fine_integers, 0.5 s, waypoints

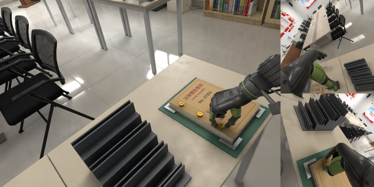R 330 -290 49, 0 1 -100, 93 38 0, 10, tips 16 29 124, 15 63 126, 7 45 69, -10 41 62, -21 40 57. L 515 29 540, 0 0 -100, -100 0 0, 96, tips 15 12 123, 21 -106 124, 4 -106 125, -13 -107 122, -28 -104 102. Camera 270 132 567, 49 -57 -66, -83 -53 -16
33033,-29042,4904,-17540,-26046,-105,961,1647,2930,12391,1532,6312,12561,666,4470,6910,-972,4118,6172,-2114,3960,5669,51496,2924,54045,22215,-22211,-45,9600,1501,1196,12309,2112,-10563,12425,402,-10617,12531,-1257,-10692,12153,-2816,-10435,10223

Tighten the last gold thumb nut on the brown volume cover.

33021,-29033,4916,-17541,-26045,-102,0,567,4008,12303,2562,5278,12430,664,4465,6825,-976,4094,6092,-2102,3960,5682,51496,2922,54044,22220,-22207,-22,9600,1501,1195,12309,2112,-10563,12425,402,-10617,12531,-1257,-10692,12153,-2816,-10435,10223
